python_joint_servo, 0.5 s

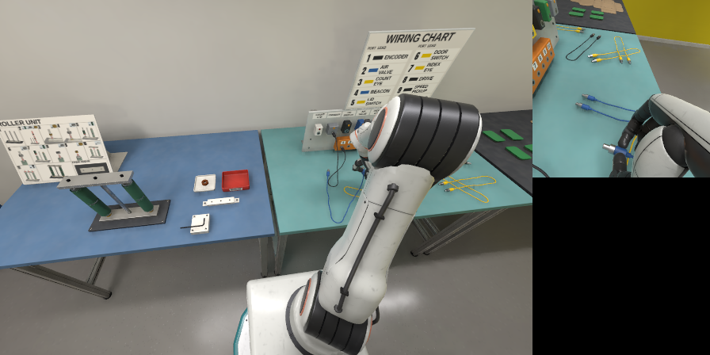R joints 31 22 109 -53 43 113, 560 -375 936, 40 4 -92, -41 -89 -21, 1, tips 24 49 155, 26 80 157, 10 63 92, -14 60 82, -31 58 75. Torso joints 530. Base. Head -8 49. Camera 19 145 1594, 65 -9 -75, -14 -99 0
arm.servo_j([0.533, 0.379, 1.899, -0.917, 0.749, 1.970])
arm.gripper.move(0.001)
arm.move_thumb(0.024, 0.049, 0.155)
arm.move_index(0.026, 0.080, 0.157)
arm.move_middle(0.010, 0.063, 0.092)
arm.move_ring(-0.014, 0.060, 0.082)
arm.move_little(-0.031, 0.058, 0.075)
torso.move(0.530)
base.move(0.000, 0.000, 0.000)
head.move(-0.135, 0.849)

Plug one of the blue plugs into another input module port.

arm.servo_j([0.641, 0.563, 1.650, -0.491, 0.590, 1.323])
arm.gripper.move(0.000)
arm.move_thumb(0.025, 0.054, 0.153)
arm.move_index(0.026, 0.075, 0.155)
arm.move_middle(0.009, 0.063, 0.092)
arm.move_ring(-0.014, 0.060, 0.083)
head.move(-0.133, 0.849)
